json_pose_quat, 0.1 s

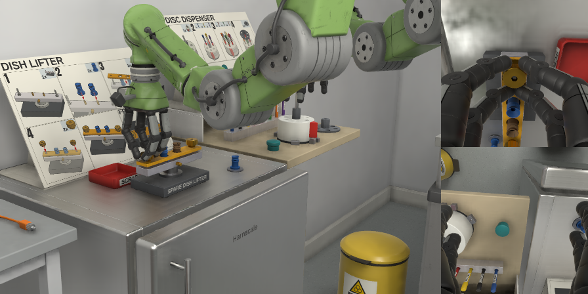R 354 -394 173, 0 0 -100, 0 100 0, 126, tips 18 -74 147, 18 74 147, -18 74 147, -18 -74 147. L 522 27 93, 0 0 -100, 100 -9 0, 6, tips 18 11 147, 18 -11 147, -18 -6 147, -18 7 147. Base. Camera -214 927 422, 51 -82 -27, -85 -53 1
{"right": {"position": [0.354, -0.394, 0.173], "rotation": [0.000, 0.000, 1.000, 0.000], "gripper": 0.126, "thumb": [0.018, -0.074, 0.147], "index": [0.018, 0.074, 0.147], "middle": [-0.018, 0.074, 0.147], "ring": [-0.018, -0.074, 0.147]}, "left": {"position": [0.522, 0.027, 0.093], "rotation": [0.002, 0.739, 0.674, 0.000], "gripper": 0.006, "thumb": [0.018, 0.011, 0.147], "index": [0.018, -0.011, 0.147], "middle": [-0.018, -0.006, 0.147], "ring": [-0.018, 0.007, 0.147]}, "base": [0.000, 0.000, 0.000]}

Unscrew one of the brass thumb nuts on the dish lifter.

{"right": {"rotation": [0.001, 0.000, 1.000, -0.001]}, "left": {"gripper": 0.000, "thumb": [0.018, 0.006, 0.145], "index": [0.018, -0.005, 0.145], "middle": [-0.018, 0.000, 0.144], "ring": [-0.018, 0.003, 0.144]}}
